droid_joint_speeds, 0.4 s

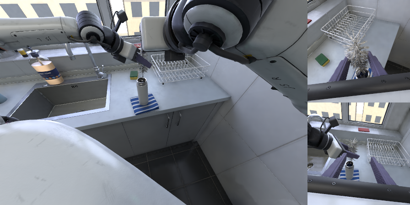R joints 89 -3 -62 106 -139 83 57, 450 213 385, 65 63 -43, 69 -73 -3, 76. L joints -21 105 30 121 -102 47 38, 542 335 269, 75 -14 -65, -18 -98 0, 53. Torso joints 330. Camera 139 41 500, 60 36 -72, 51 -86 0

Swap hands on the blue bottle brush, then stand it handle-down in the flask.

[0.00, 0.00, 0.00, 0.00, 0.00, 0.00, 0.00, 0.40, 0.00, 0.00, 0.00, -0.01, 0.00, -0.01, 0.00, 0.26, 0.000]
